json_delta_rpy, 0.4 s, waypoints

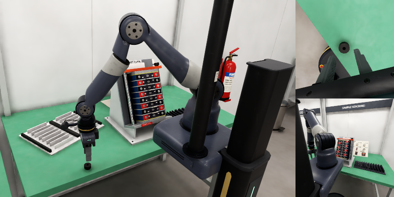R 282 405 72, 0 -1 -100, 97 -26 0, 42. Base. Camera -502 746 704, 71 -58 -40, -60 -80 8

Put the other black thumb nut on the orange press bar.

{"arm": {"position": {"x": -3.1, "y": 2.5, "z": -14.7}, "rotation": {"roll": 0.7, "pitch": -0.1, "yaw": 4.3}}, "base": {"forward": 0.1, "left": 0.0, "turn_left": 0.0}}
